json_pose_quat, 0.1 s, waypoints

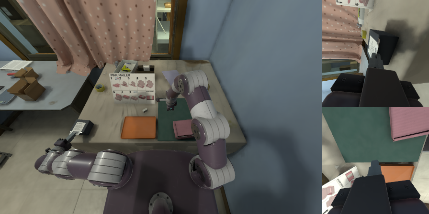R 502 -63 918, 17 1 -99, -98 -7 -17, 0. L 321 680 825, 94 -7 -34, -34 3 -94, 1. Base. Head 0 54. Camera 14 3 1628, 58 0 -81, 0 -100 0
{"right": {"position": [0.502, -0.063, 0.918], "rotation": [0.061, -0.729, 0.679, -0.059], "gripper": 0.000}, "left": {"position": [0.321, 0.680, 0.825], "rotation": [0.393, -0.554, 0.602, -0.421], "gripper": 0.001}, "base": [0.000, 0.000, 0.000], "head": [0.001, 0.950]}

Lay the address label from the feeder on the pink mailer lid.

{"right": {"position": [0.502, -0.063, 0.917], "rotation": [0.063, -0.726, 0.683, -0.055]}, "left": {"position": [0.320, 0.680, 0.822], "rotation": [0.391, -0.555, 0.603, -0.419], "gripper": 0.000}, "head": [0.000, 0.948]}
